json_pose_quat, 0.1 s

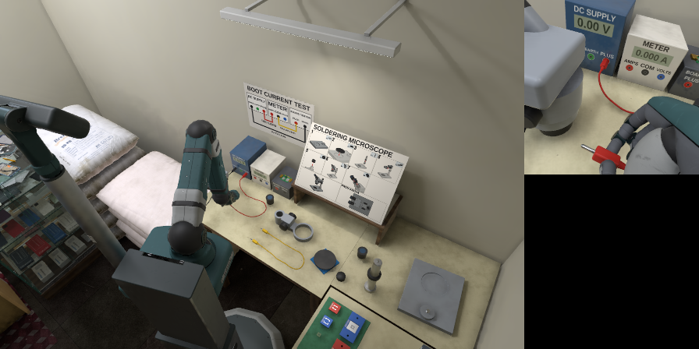R 501 108 883, 3 47 -88, 85 -47 -22, 1, tips 17 34 107, 19 56 109, 7 45 63. Base. Camera -416 -466 2156, 64 26 -72, 28 -95 -9
{"arm": {"position": [0.501, 0.108, 0.883], "rotation": [0.202, -0.848, -0.471, -0.132], "gripper": 0.001, "thumb": [0.017, 0.034, 0.107], "index": [0.019, 0.056, 0.109], "middle": [0.007, 0.045, 0.063]}, "base": [0.000, 0.000, 0.000]}

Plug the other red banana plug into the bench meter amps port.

{"arm": {"position": [0.506, 0.100, 0.889], "rotation": [0.226, -0.870, -0.416, -0.136], "gripper": 0.000, "thumb": [0.020, 0.054, 0.095], "index": [0.023, 0.037, 0.095]}}
